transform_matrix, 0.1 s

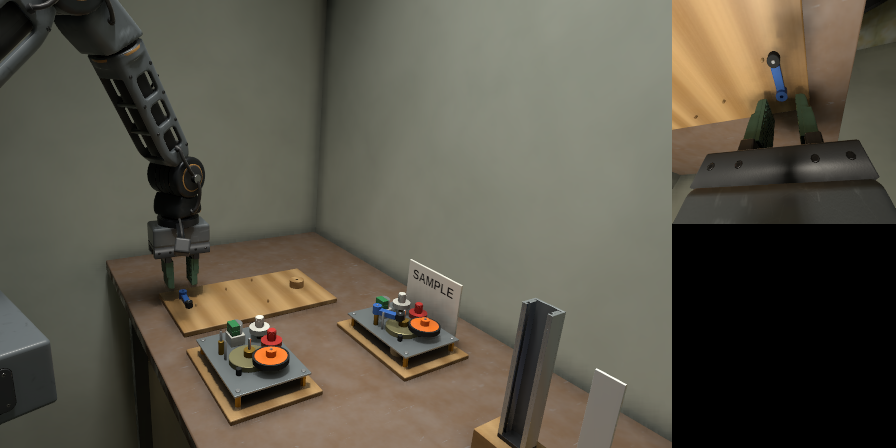R 463 109 48, 0 0 -100, -95 30 0, 29. Base. Camera 22 -636 422, 72 62 -30, 67 -74 6
matrix: -0.298 -0.954 0.001 0.463 -0.954 0.298 -0.001 0.109 0.001 -0.001 -1.000 0.048; gripper: 0.029
base: 0.000 0.000 0.000

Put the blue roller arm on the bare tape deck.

matrix: -0.299 -0.954 0.001 0.463 -0.954 0.299 -0.001 0.109 0.001 -0.001 -1.000 0.045
